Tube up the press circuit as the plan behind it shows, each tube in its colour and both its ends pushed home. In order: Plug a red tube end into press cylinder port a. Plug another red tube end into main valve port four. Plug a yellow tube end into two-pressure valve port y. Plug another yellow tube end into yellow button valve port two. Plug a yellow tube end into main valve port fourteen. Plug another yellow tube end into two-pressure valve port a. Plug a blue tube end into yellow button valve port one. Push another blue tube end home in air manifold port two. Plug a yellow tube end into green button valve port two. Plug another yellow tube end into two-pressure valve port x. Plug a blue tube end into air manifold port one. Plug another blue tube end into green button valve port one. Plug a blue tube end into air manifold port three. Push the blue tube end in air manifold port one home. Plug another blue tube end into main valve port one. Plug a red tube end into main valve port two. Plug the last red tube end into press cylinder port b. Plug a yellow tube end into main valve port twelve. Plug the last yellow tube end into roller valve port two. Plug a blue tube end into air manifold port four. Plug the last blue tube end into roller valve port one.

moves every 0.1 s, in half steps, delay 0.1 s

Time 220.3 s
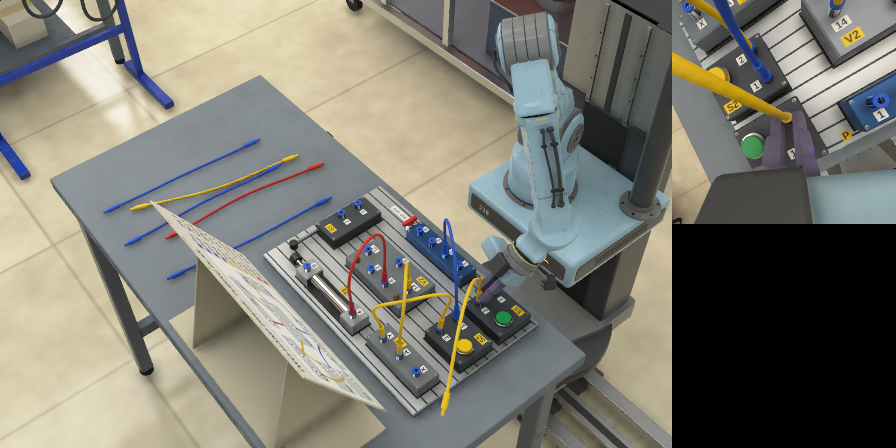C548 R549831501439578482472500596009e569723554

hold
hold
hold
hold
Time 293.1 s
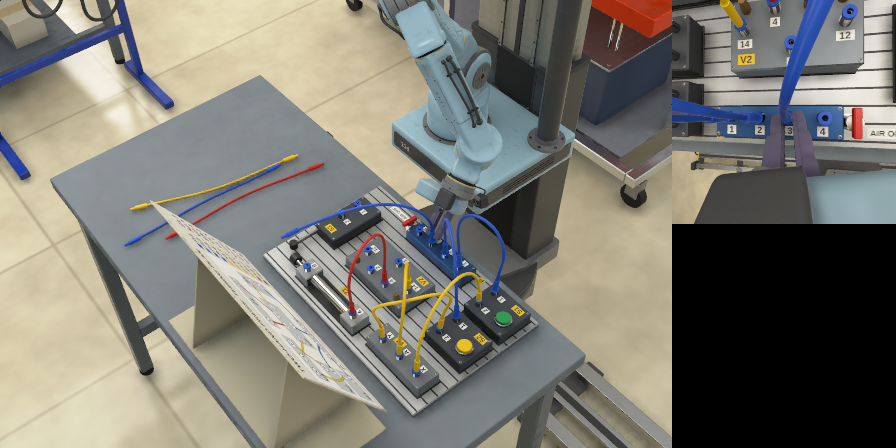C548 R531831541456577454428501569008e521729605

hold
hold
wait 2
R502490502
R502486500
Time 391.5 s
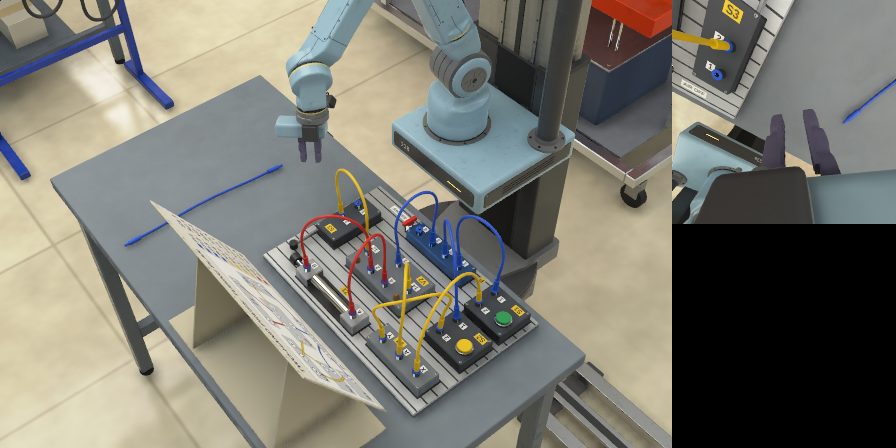C548 R470818590500599484402503519020e522717636

R474502525528520493500
R476504524527520489500
R476506524527522489500
R476508522525520490500
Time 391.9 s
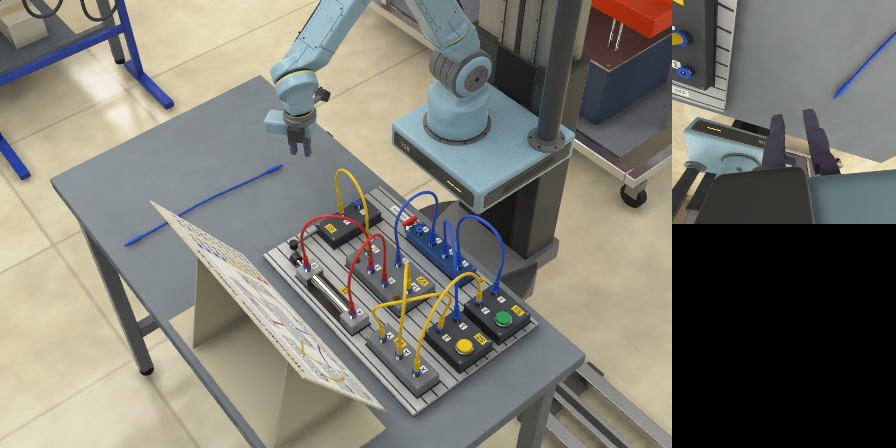C548 R465819595504600502406503534020e519719631

R476510522523520488500
R474512523525520486500
R476512520525520486500
R478512518525520488500
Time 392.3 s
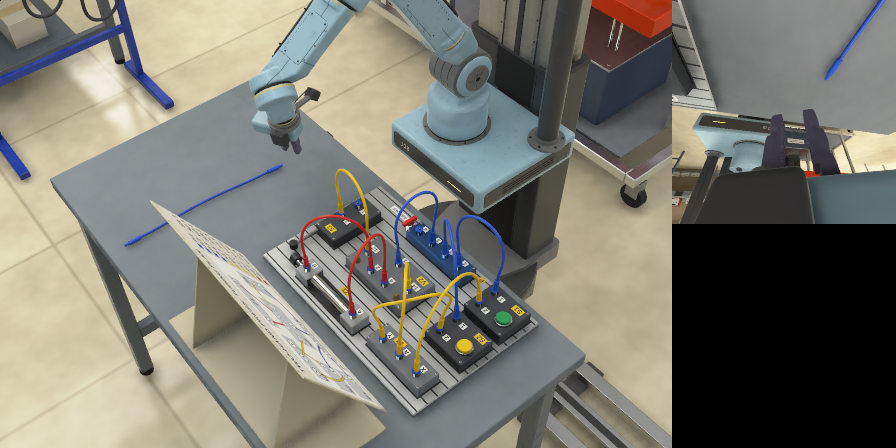C548 R459821600517596521414504550020e509726624

R480512520523520488500
R480514520523522486500
R480516520523522486500
R480516518523520484500
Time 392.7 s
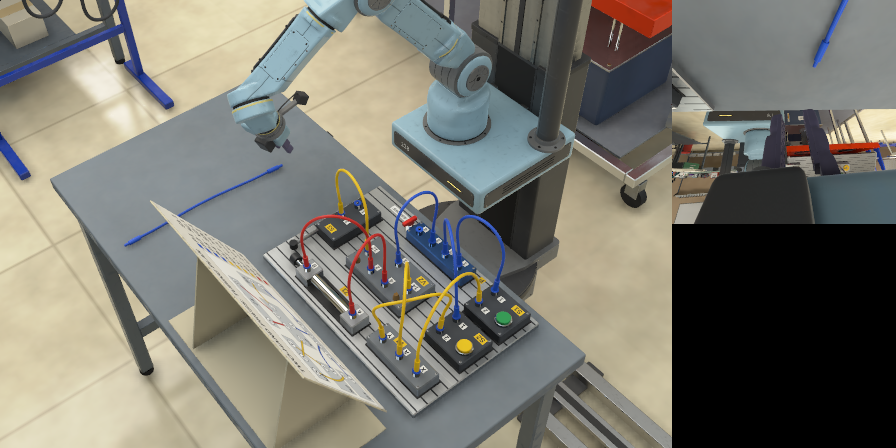C548 R455824604529590532423503563020e503731619

R480514518520520482500
R476516518520520482500
R476518518520520480500
R476520518518520480500
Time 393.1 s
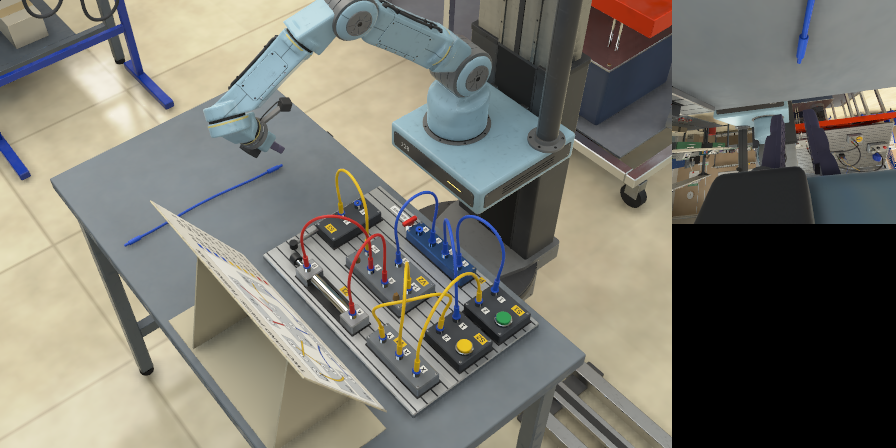C548 R450827608546579540434501575020e492742615

R477530516516518480500
R487544511514516483500
R492550505511512487500
R496544502507508491500
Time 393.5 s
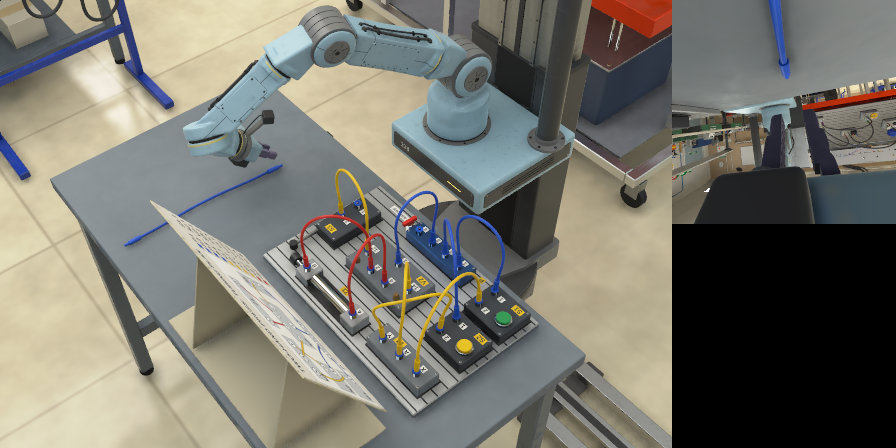C548 R446835611562566541444500583020e481756612

R498532500
hold
hold
hold
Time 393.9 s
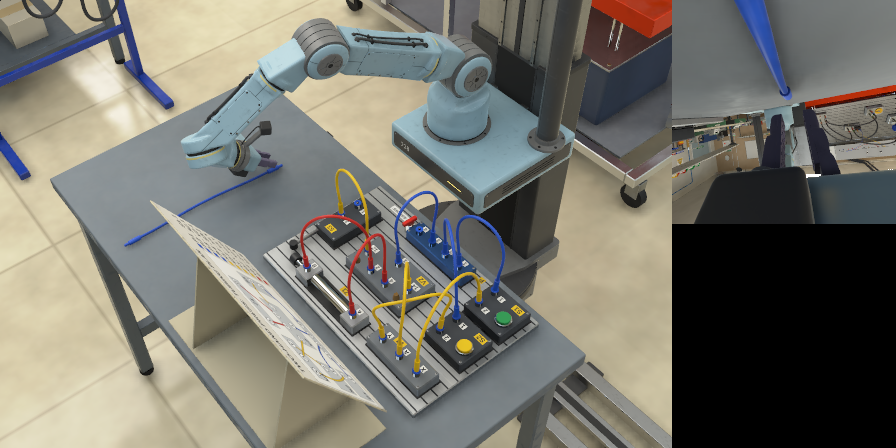C548 R446840611565564541446500584020e477762611

hold
R502506500
R504516502500502500500
R502524502
R500526504
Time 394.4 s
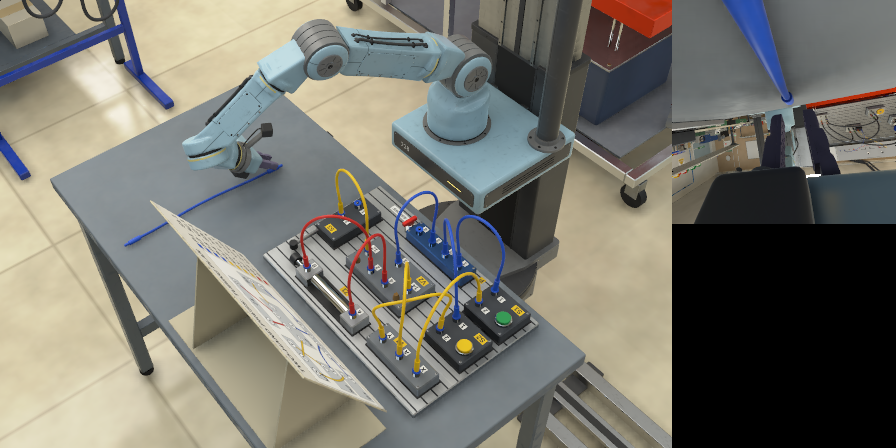C548 R446842611565564541447500585020e477763611

R500522502
R500514502
hold
hold
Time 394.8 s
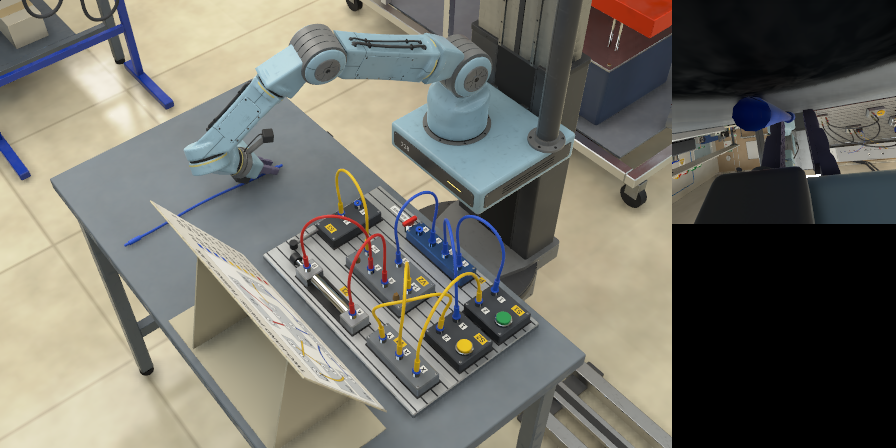C548 R446846612565564541447500585020e476765611

R500502500500500500490
R500502500500500500490
R500502500500500500490
R500502500500500500489
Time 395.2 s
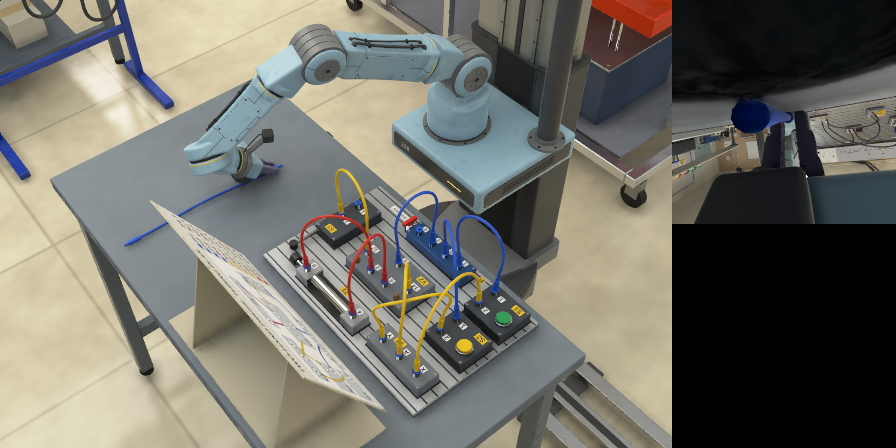C548 R446846612565564541447500585010e476765611

hold
hold
hold
hold
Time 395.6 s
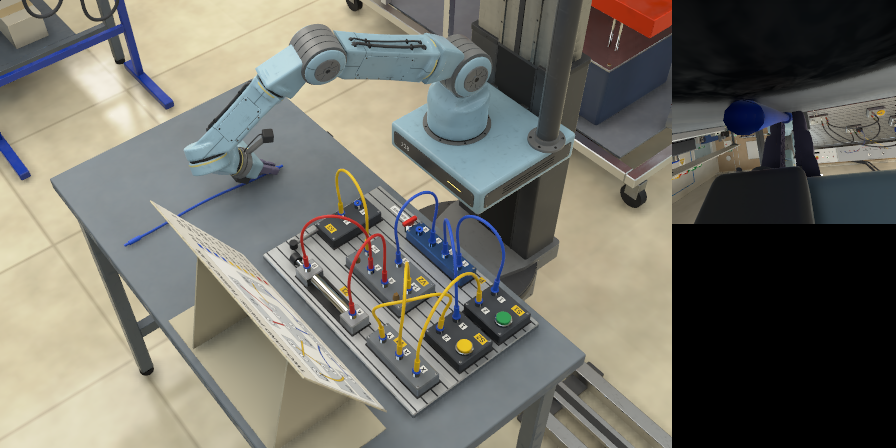C548 R446846612565564541447500585009e476765611

hold
hold
R496486500495500507500
R492466501491500513500
R490440499486502519500
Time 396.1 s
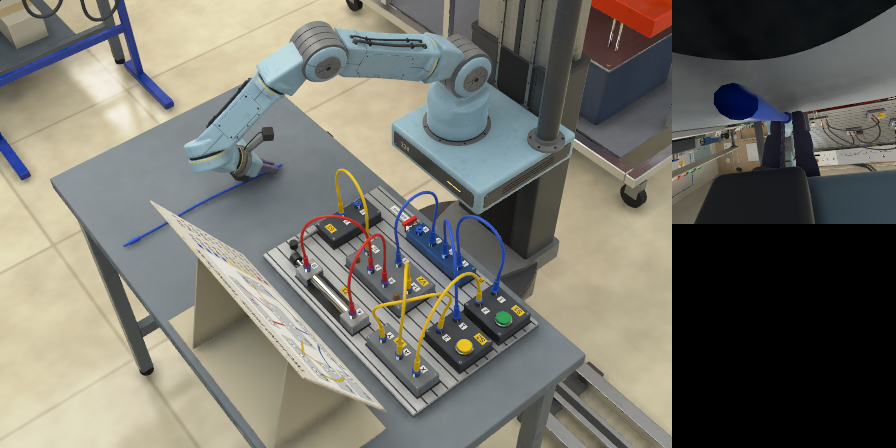C548 R446844612563567539447500585008e477764611

R487426495482502524500
R487416493480504522500
R489410493480506518500
R491404493479506516500
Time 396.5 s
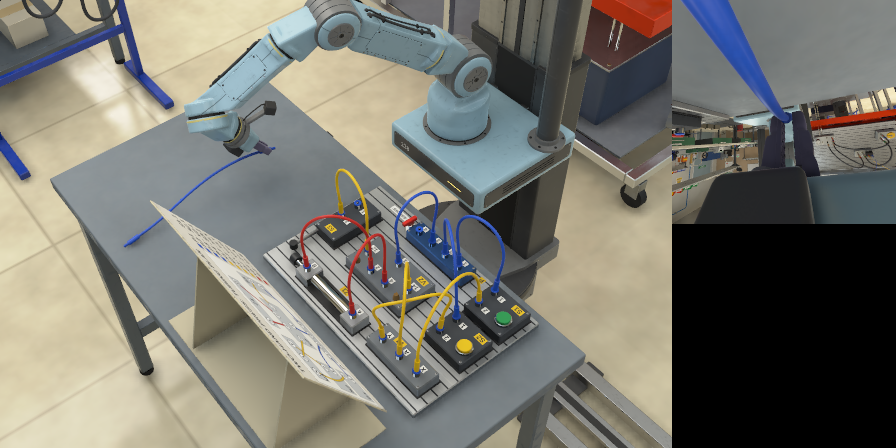C548 R443828611552581527449504586008e484749617

R495404490481506514500
R493406491479508512500
R493408495477510510500
R498424498475512510500
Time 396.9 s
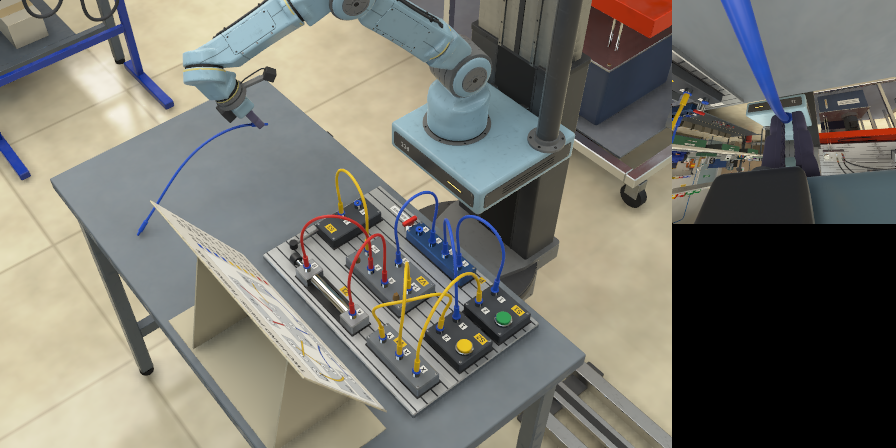C548 R442806609544589511453512587008e493737625

R504444498473512511500
R508458499473514511500
R506464499473514511500
R508468499471514509500
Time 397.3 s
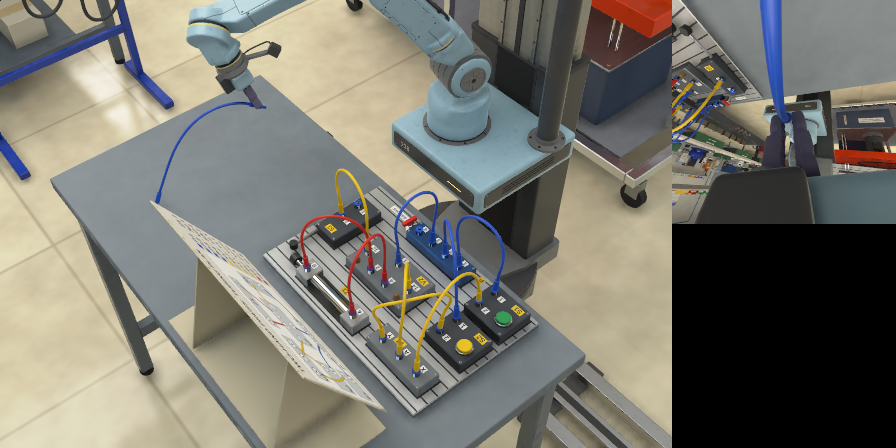C548 R442794609537592489460526588008e500728632

R510472499471514509500
R510474499471514509500
R510476499473514509500
R512478497473516509500
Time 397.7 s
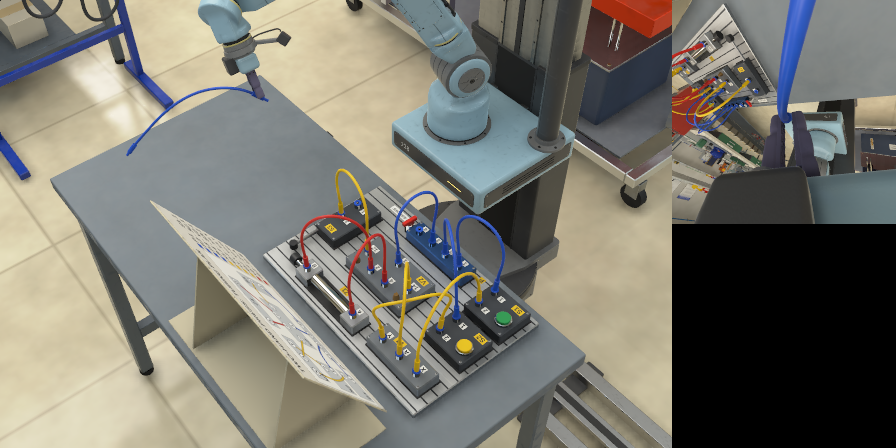C548 R445788608527589463468545583008e509721641

R514480495473516509500
R516484495473514509500
R517488492473514509500
R521488490471514511500
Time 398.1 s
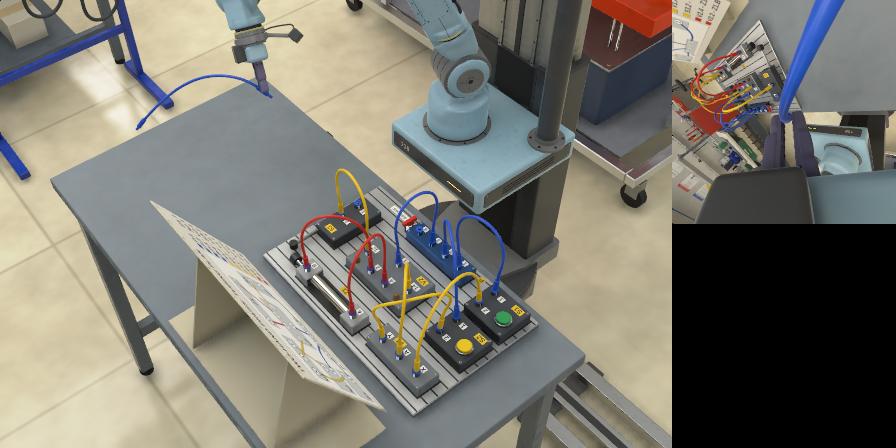C548 R447784607517582445473558577008e515718644

R525490490473514513500
R531494485477512516500
R540498478482510522500
R556502471488508527500
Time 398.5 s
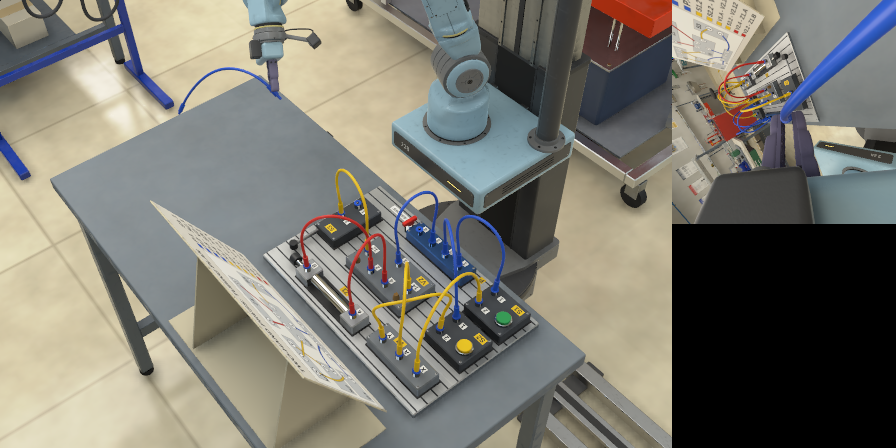C548 R455783603501569428472569566008e529713649

R569504465497504530500
R578508459501502530500
R578514457505502528500
R582516454507500528500
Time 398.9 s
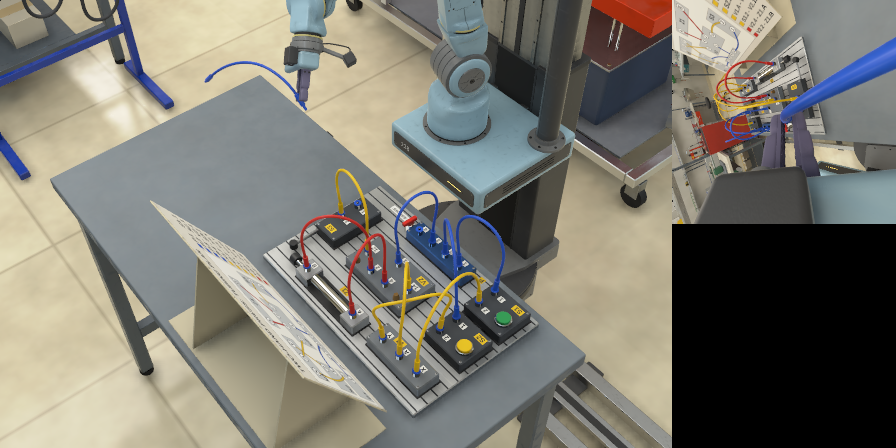C548 R469784595485567427460563566008e543710651

R582516452509498527500
R580520448512498525500
R575524445516496525500
R573528445518494522500
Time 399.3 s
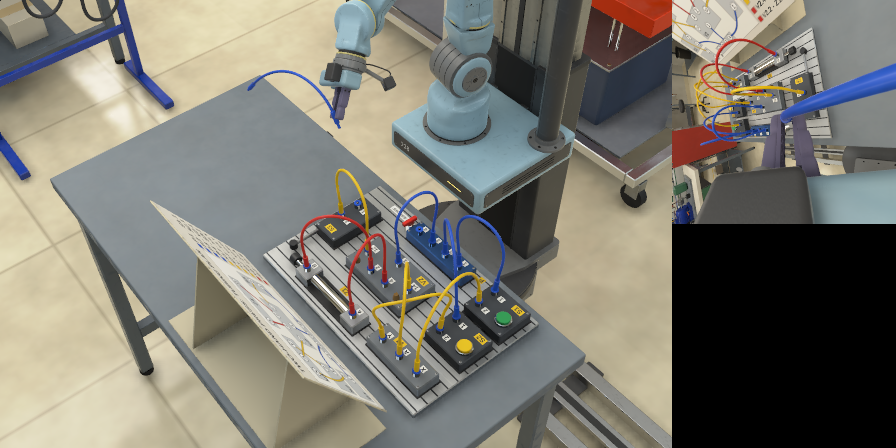C548 R489789583471569433446546571008e560709655

R569532447518494520500
R565540448518492518500
R562546450518492516500
R548540459515494513500e483500469
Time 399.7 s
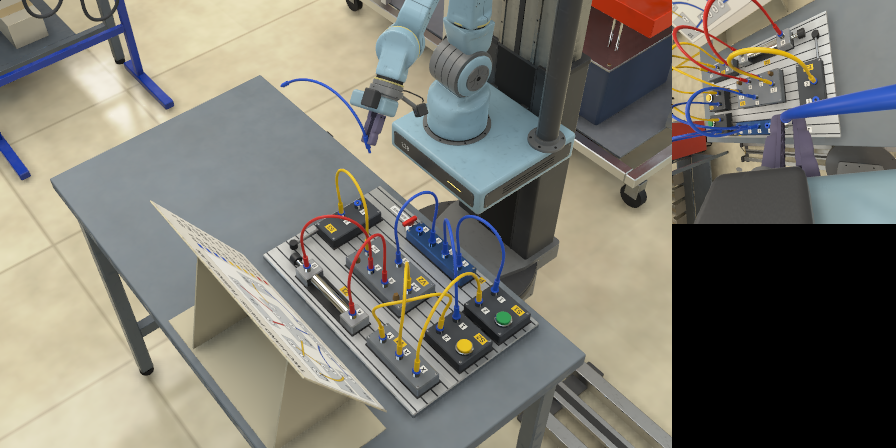C548 R504798571465573442437527572008e559709653

R532526473509496509500
R522520482509498507500
R524520482507498505500
R524520482507498505500
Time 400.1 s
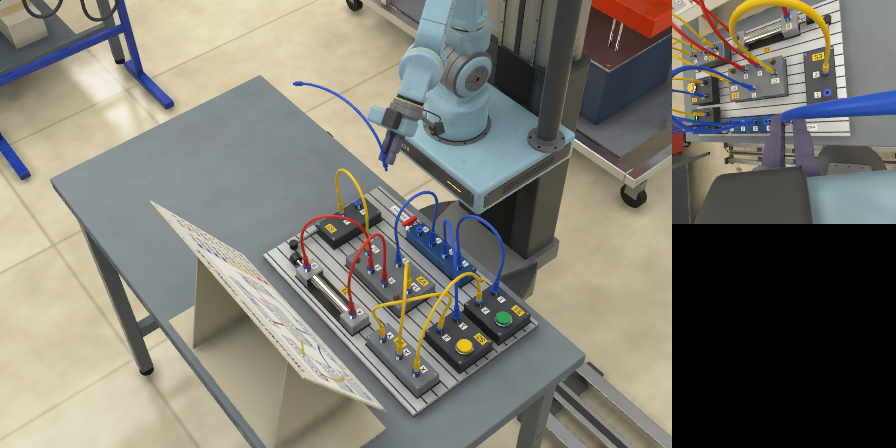C548 R510803566461575446434519573008e555709648

R524522482509496505500
R517516486
R508506495502500502500
hold
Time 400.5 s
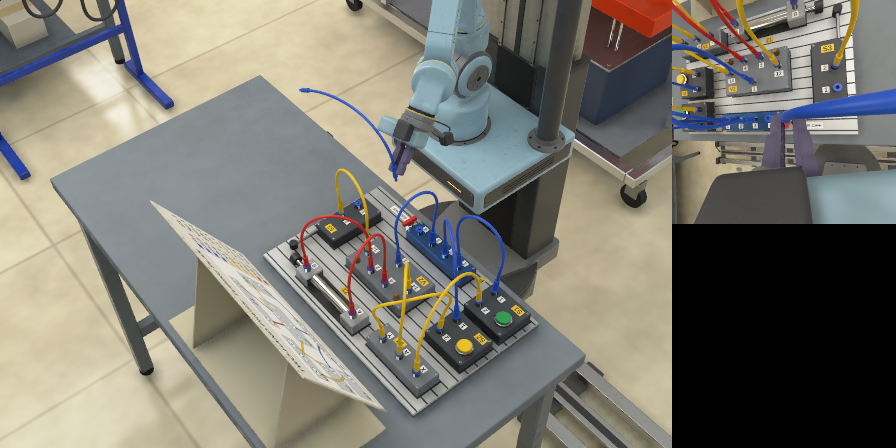C548 R514806563460576448433514572008e552710645

hold
hold
hold
hold
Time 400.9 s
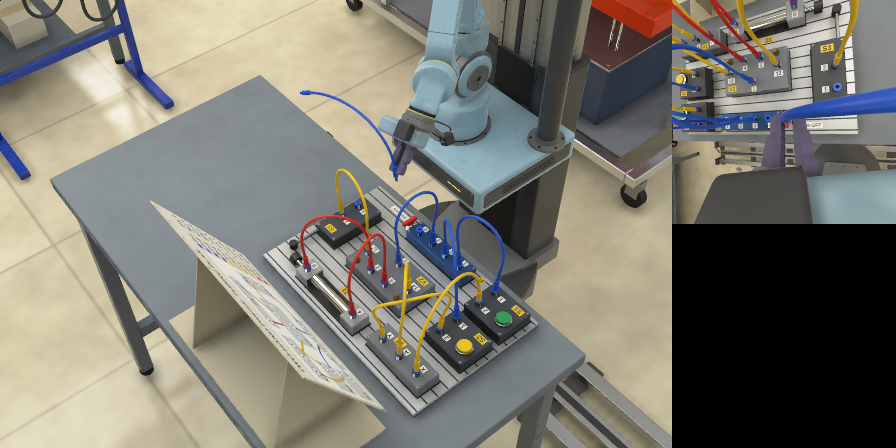C548 R514806563460576448433514572008e552710645

hold
hold
hold
hold
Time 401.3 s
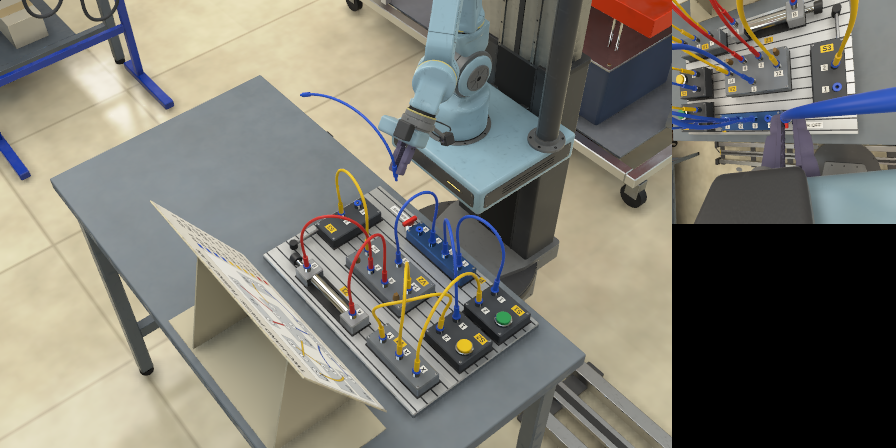C548 R514806563460576448433514573008e552709645

hold
hold
hold
hold
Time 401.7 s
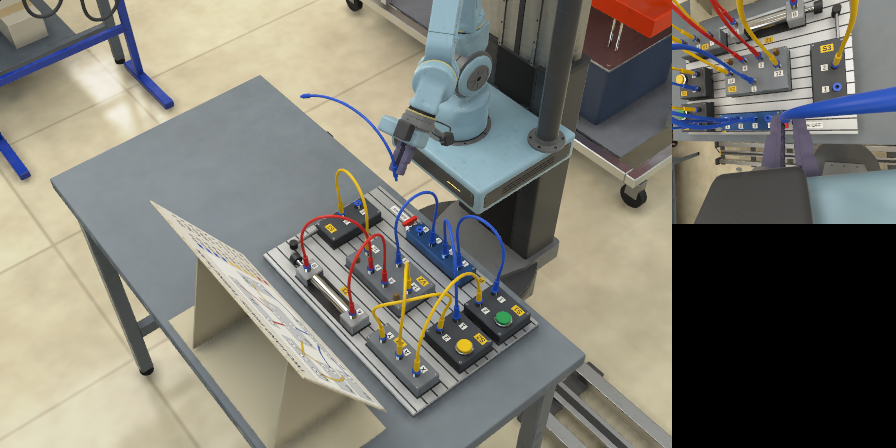C548 R514806563460576448433514573008e552709645

hold
hold
hold
hold
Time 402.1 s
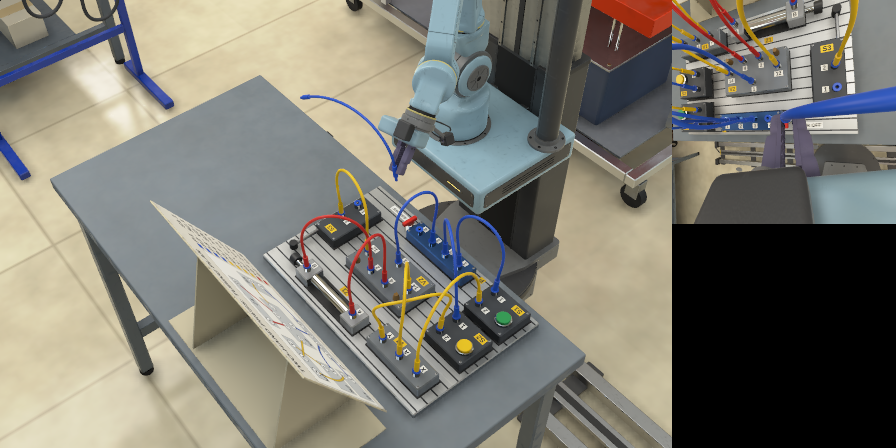C548 R514806563460576448433514573008e552709645

hold
hold
hold
hold
hold
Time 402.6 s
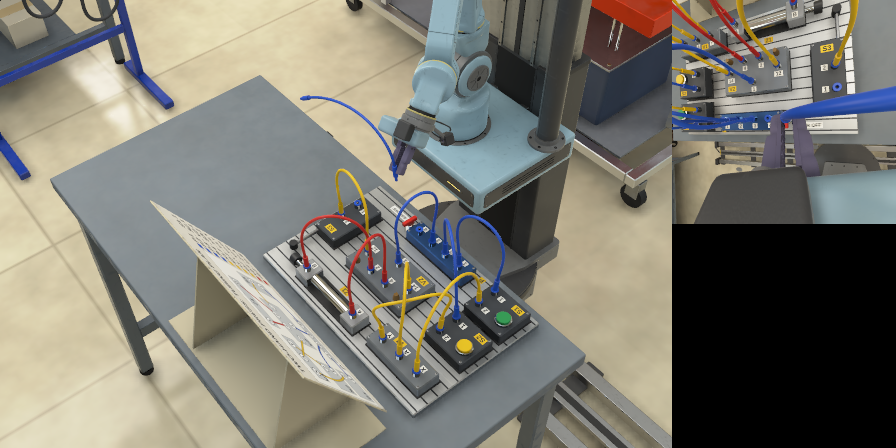C548 R514806563460576448433514573008e552709645

hold
hold
hold
hold
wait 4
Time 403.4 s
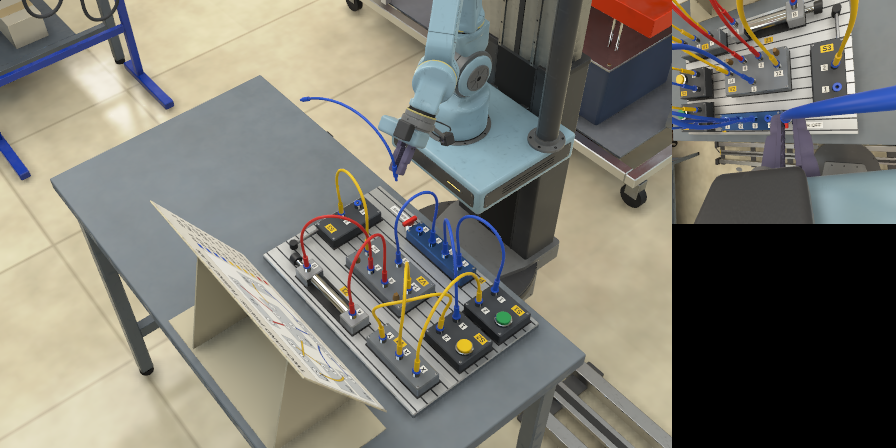C548 R514806563460576448433514573008e552709645

hold
R509506489502498502500
R520516478504498504500
R527526467507500505500
R533534463507498507500
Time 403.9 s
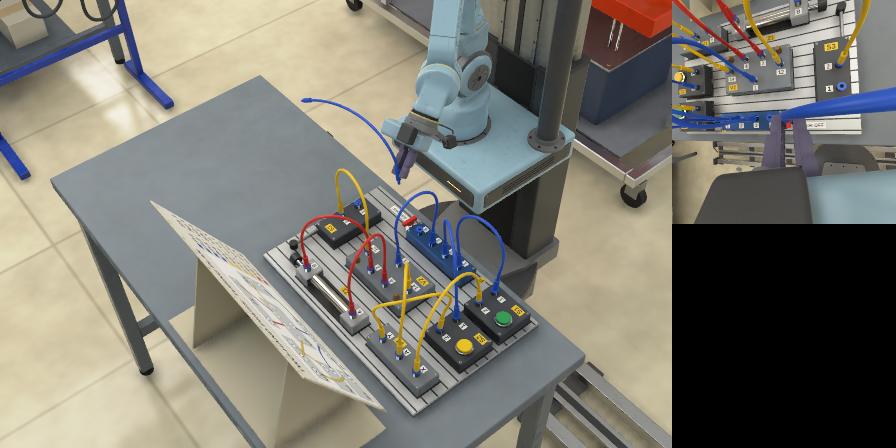C548 R516808560459576450432511572008e547710639

R533544461509498507500e441520431
R531550463509498507500
R523554468507498507500
R518552474505500506500
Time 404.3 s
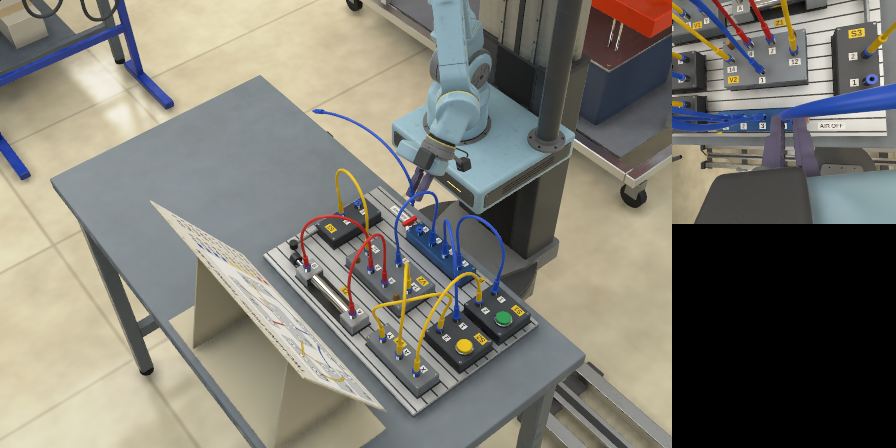C548 R522817553456577453431504572008e538714627

R511544485
R506532495502500502500
R502514502
hold
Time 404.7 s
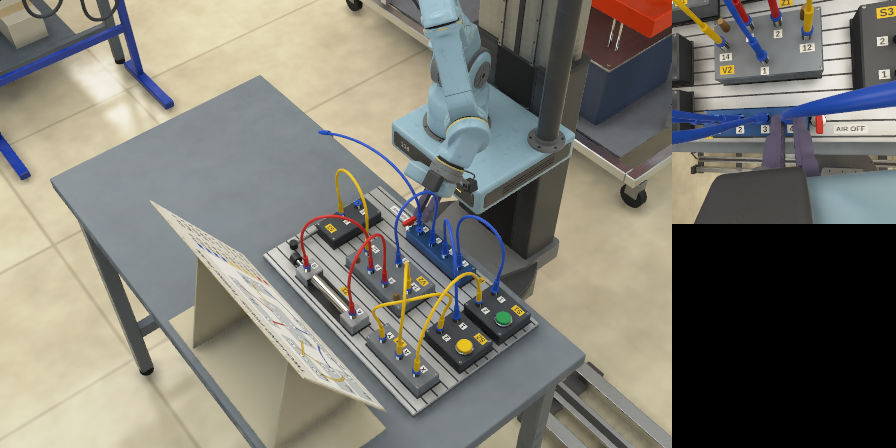C548 R525827549454577455431500572008e532720615

hold
R498500500
hold
hold
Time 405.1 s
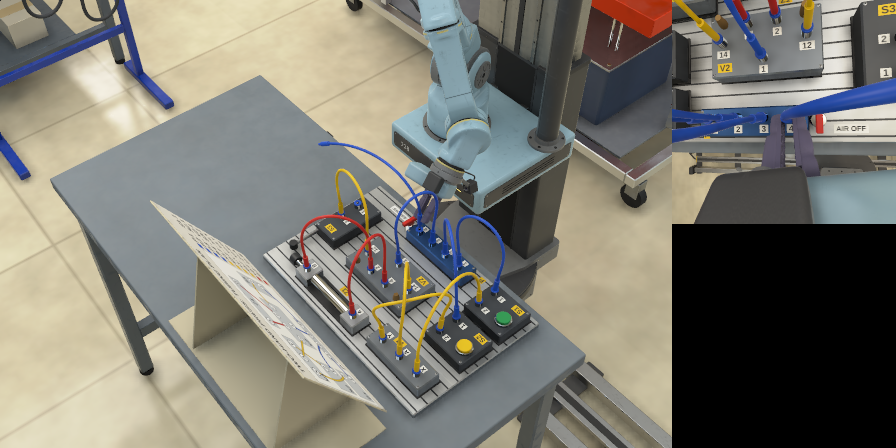C548 R525827549454577456430500572008e532720614

hold
hold
hold
hold
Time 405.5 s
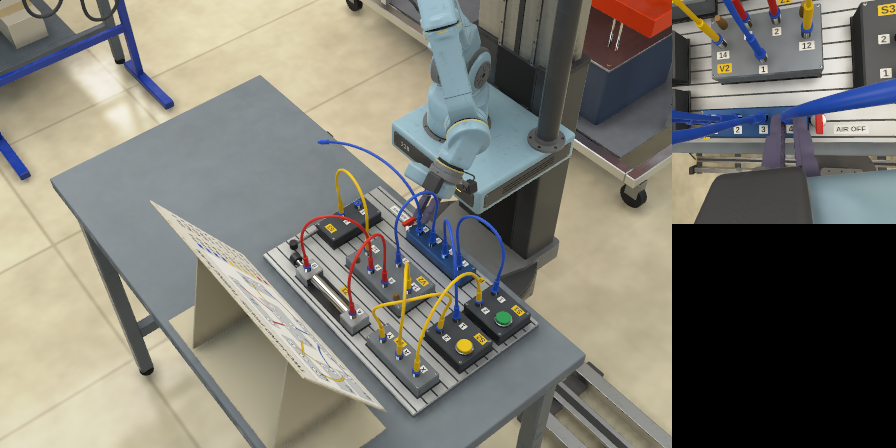C548 R525827549454577456431500572008e531720614

hold
hold
hold
hold
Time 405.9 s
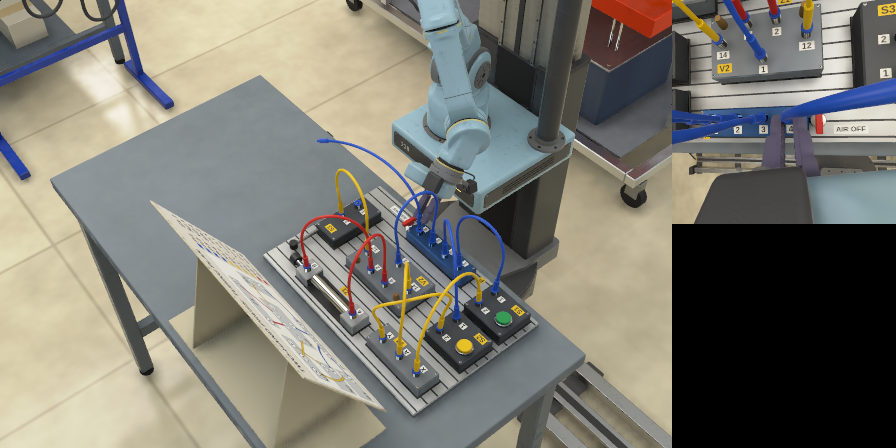C548 R525827549454577456431500572008e531720614

hold
hold
hold
hold
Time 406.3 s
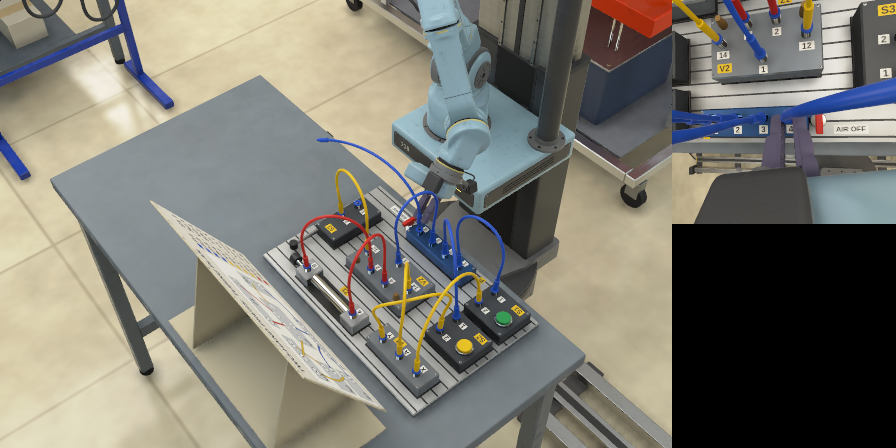C548 R525827549454577456431500572008e531720614

hold
hold
hold
hold
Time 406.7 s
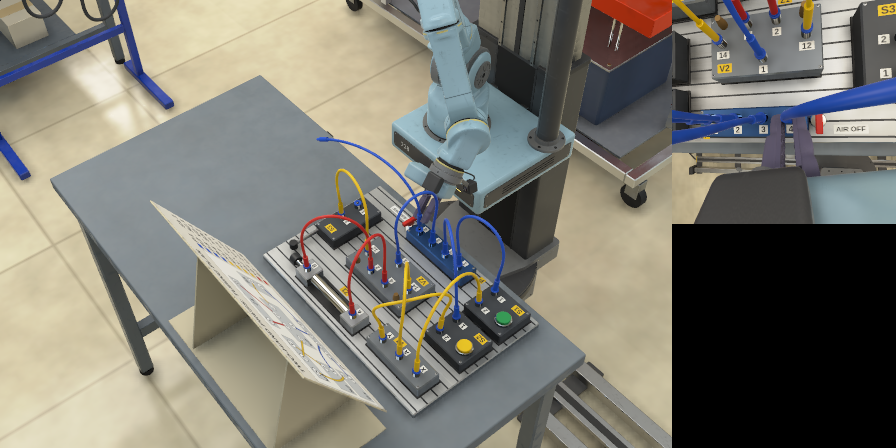C548 R525827549454577456430500572008e531720614

R500504500
R500508500
R500506500
hold
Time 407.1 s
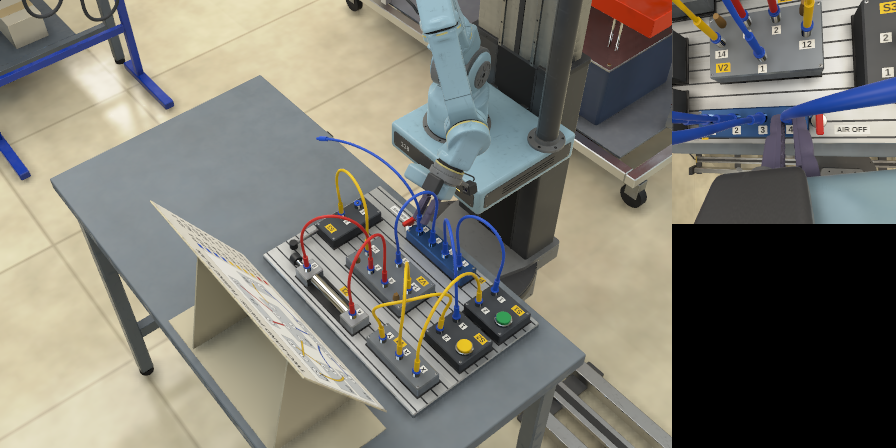C548 R525828549454577456431500572008e531721613

hold
R500504502
R502506502
R502506500
R500508502
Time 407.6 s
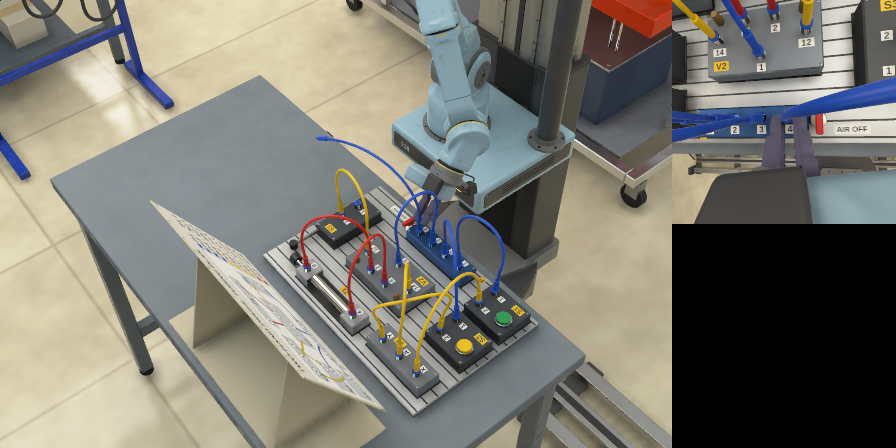C548 R525829549454577455430500572008e531721613

hold
hold
hold
R500508500
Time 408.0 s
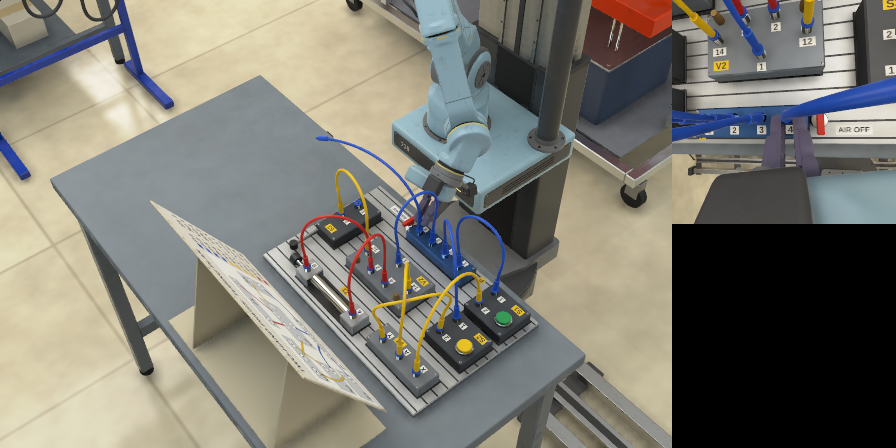C548 R525829549454576455430500572008e530722612

R498514500
R498516500
R500518500
R500520500
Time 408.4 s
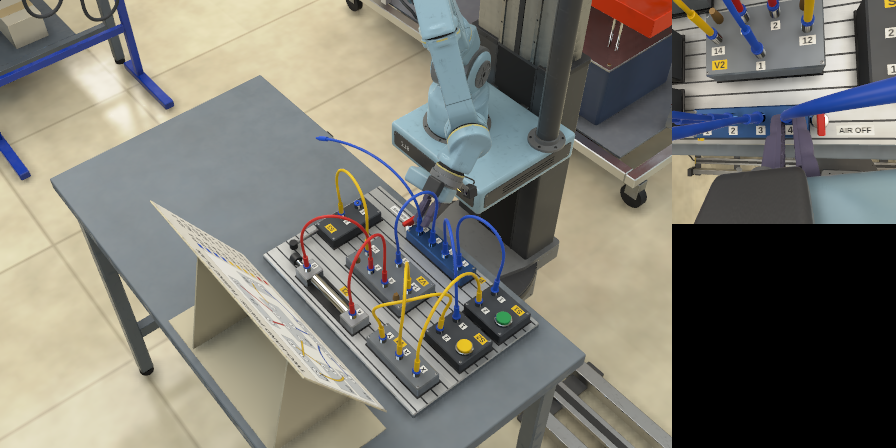C548 R525831549453576455430500572009e530723610

R498522500
Re483512490
hold
hold
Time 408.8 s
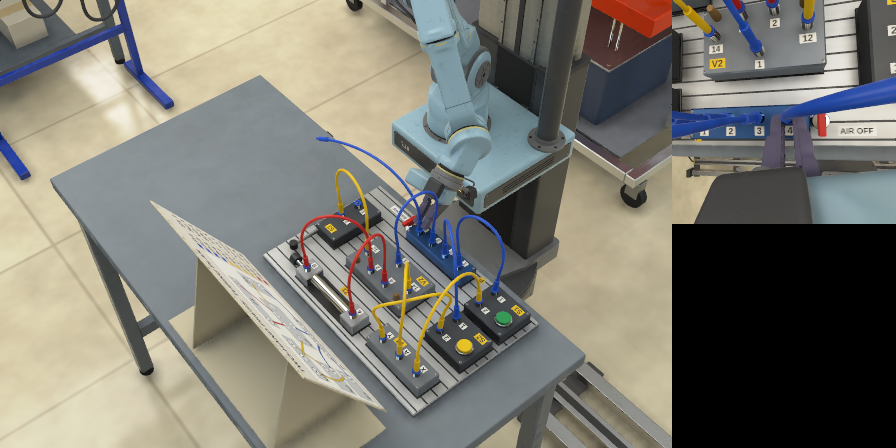C548 R525832549453576455430500572008e529723609

hold
hold
hold
hold
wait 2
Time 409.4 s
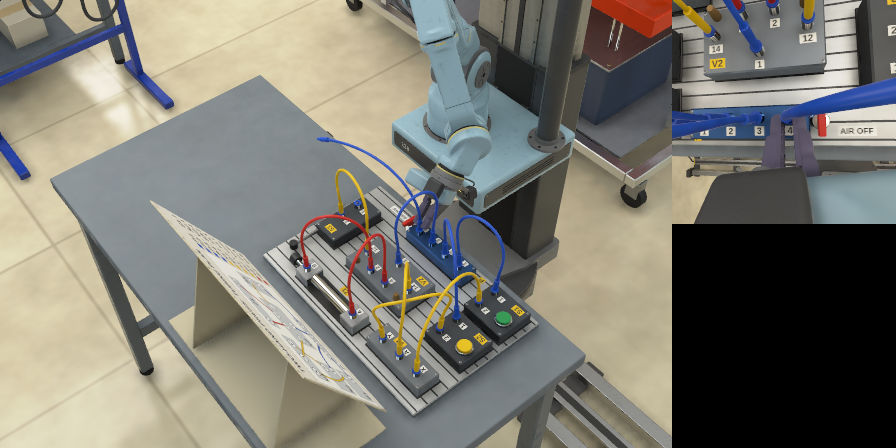C548 R525832549453576455430500572008e528724609

hold
R500510502
R500504502
R500500502
R500498502
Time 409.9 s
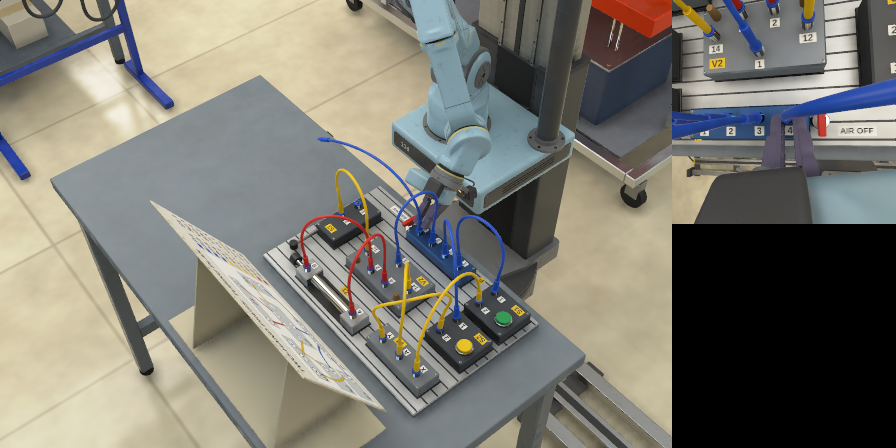C548 R525832549453576455430500572008e529723610

R500496502
hold
hold
hold
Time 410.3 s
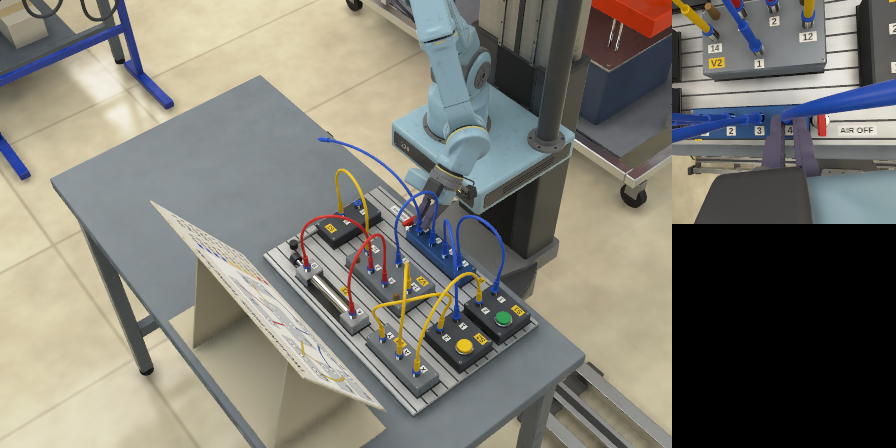C548 R525832549454577456430500572008e529723610

hold
R500496502500500500514
R500496502500500500509
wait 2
R507494505
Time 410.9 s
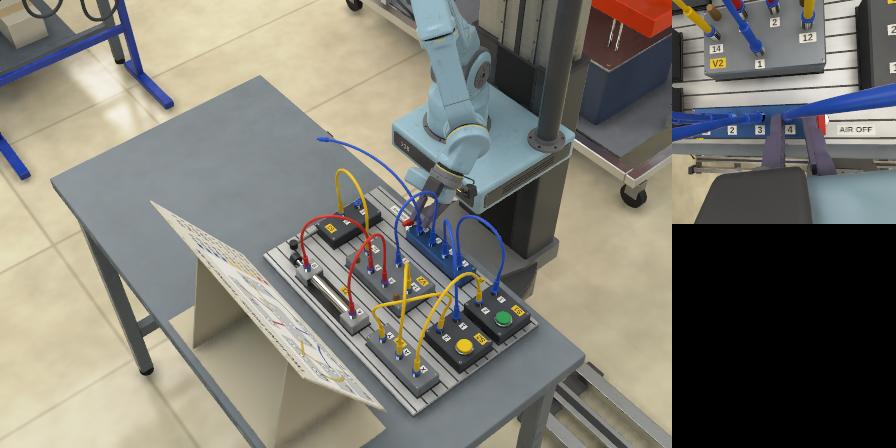C548 R525831549454577455430500572018e529723611

R519478512500498500500
R528458519500490500500
R530444525500482500500
R522442524502478500500
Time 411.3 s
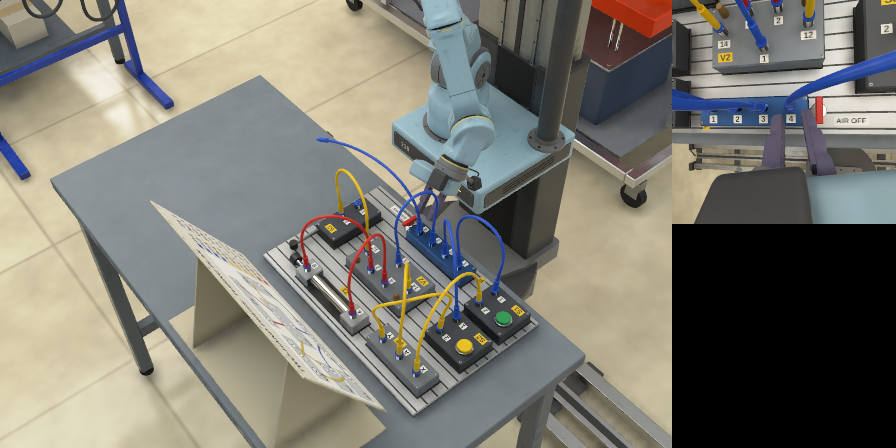C548 R529826552456577454428500569018e534719617

R512452517502472500500
R501460510502468500500
R497466510502468500500
R495472511500468498500
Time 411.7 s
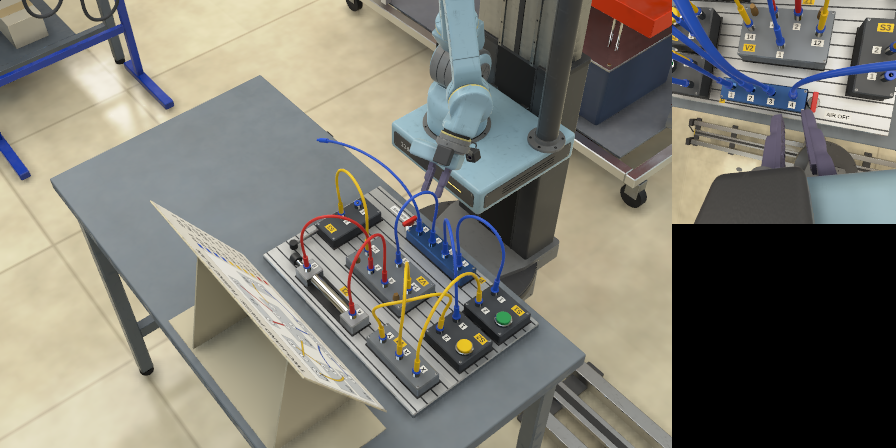C548 R532815556466577447415499553018e544712634

R493474513500468498500
R495482513502476500500
R499492506
R498498500500498500500
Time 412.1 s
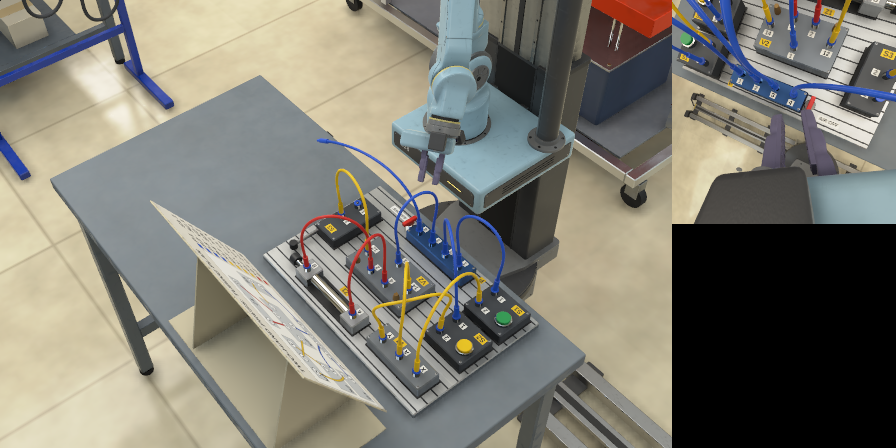C548 R531809559479578441406499533018e552710644

hold
hold
hold
hold
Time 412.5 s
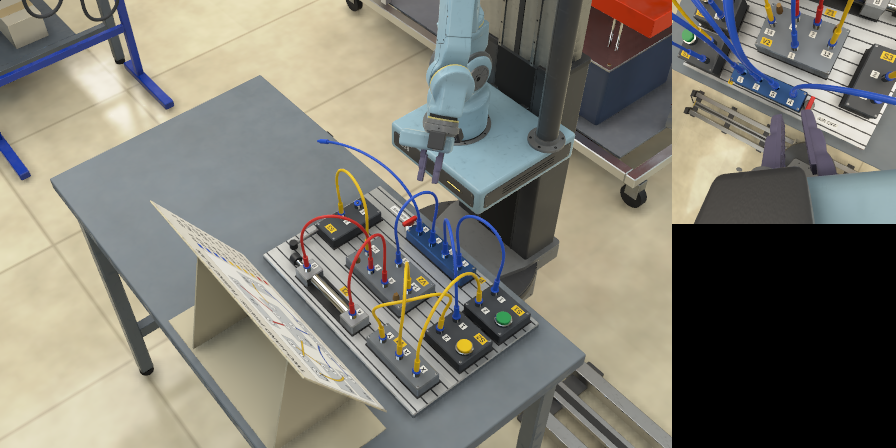C548 R531809558479578441405499532018e552710644

hold
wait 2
Re508500499
hold
hold
